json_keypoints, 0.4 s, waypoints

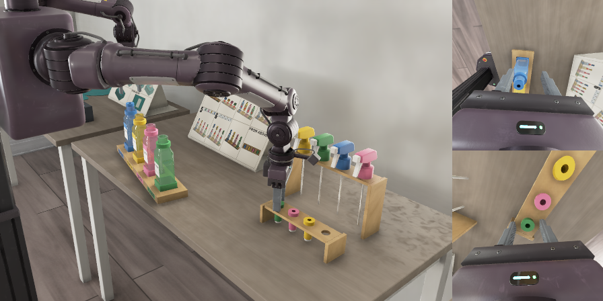R 529 -387 70, 0 0 -100, -83 -56 0, 50. L 476 348 237, 0 0 -100, 98 -19 0, 58. Base. Camera -241 -1119 679, 57 72 -40, 78 -63 0
{"right": {"points": [528.7, -387.6, 190.3, 557.9, -367.7, 70.4, 499.8, -407.1, 70.3]}, "left": {"points": [476.9, 348.2, 356.9, 514.7, 340.7, 236.7, 438.0, 355.1, 237.0]}, "base": [0.0, 0.0, 0.000]}

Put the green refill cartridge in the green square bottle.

{"right": {"points": [529.3, -387.1, 190.5, 546.4, -375.5, 70.5, 512.1, -398.3, 70.5]}, "base": [0.0, 0.2, 0.000]}
